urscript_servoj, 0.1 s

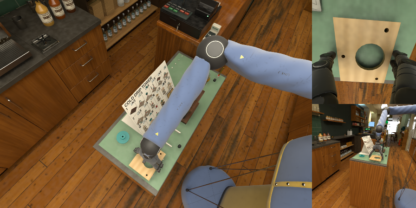R joints 89 -6 -128 87 -52 0 3, 654 196 880, 0 1 -100, -100 0 0, 152, tips 0 -92 176, 15 90 178, -15 91 178. Torso joints 929. Base. Camera 583 354 1910, 21 -43 -88, -83 -56 8
servoj([1.5492, -0.1069, -2.2271, 1.5106, -0.9123, 0.0057, 0.0574])
rq_move(0)
set_thumb([0.000, -0.092, 0.176])
set_index([0.015, 0.090, 0.178])
set_middle([-0.015, 0.091, 0.178])
set_torso([0.929])
set_base([0.000, 0.000, 0.0000])

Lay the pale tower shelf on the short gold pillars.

servoj([1.5494, -0.1061, -2.2269, 1.5121, -0.9115, 0.0043, 0.0581])
rq_move(2)
set_thumb([0.000, -0.086, 0.177])
set_index([0.015, 0.086, 0.178])
set_middle([-0.015, 0.085, 0.179])
